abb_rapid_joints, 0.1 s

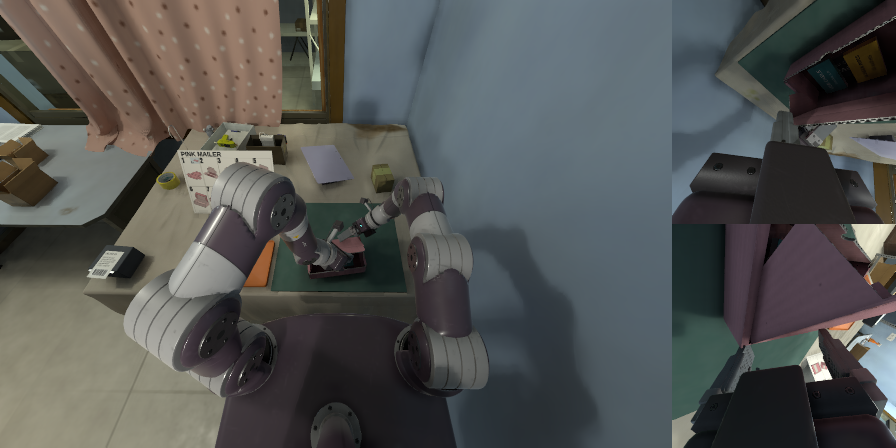R joints 1 66 15 73 60 48 94, 517 -53 839, -2 64 -77, -57 62 54, 94. L joints -26 9 51 112 137 30 26, 356 -42 950, 30 -53 -79, 73 66 -17, 0. Torso joints 758. Base. Head 0 54. Camera 15 -1 1624, 58 0 -81, 0 -100 0
T_ROB_R: MoveAbsJ [0.9,65.9,14.9,72.6,60.2,47.7,93.8], vmax, fine, tool0;
T_ROB_R: g_MoveTo 93.9;
T_ROB_L: MoveAbsJ [-26.2,8.5,50.5,111.9,137.3,30.3,26.0], vmax, fine, tool0;
T_ROB_L: g_MoveTo 0.0;
Set_torso [757.9];
Set_base [0.0,0.0,0.0];
Set_head [0.1,54.4];

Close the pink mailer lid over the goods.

T_ROB_L: MoveAbsJ [-27.5,8.6,50.9,111.8,139.3,31.1,27.5], vmax, fine, tool0;
Set_base [0.0,-0.1,0.0];
Set_head [0.0,54.3];
